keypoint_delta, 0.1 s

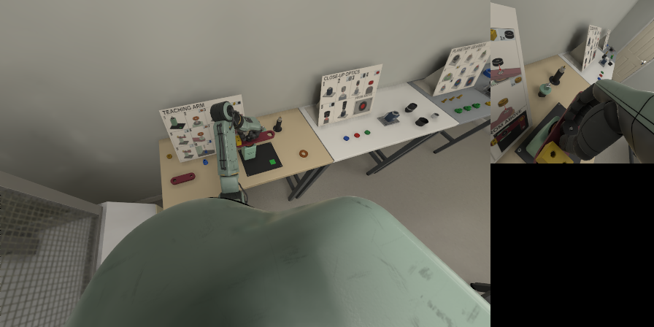R 17 655 533, 0 100 0, 89 0 46, 28, tips 21 33 148, 31 79 150, 8 80 150, -13 50 68. Base. Head -34 60. Camera 830, 0 87 50, 100 0 0

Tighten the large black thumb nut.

R500499500504500500497500494t499500500i501500500m500501500r500500501 B500500500 E501500
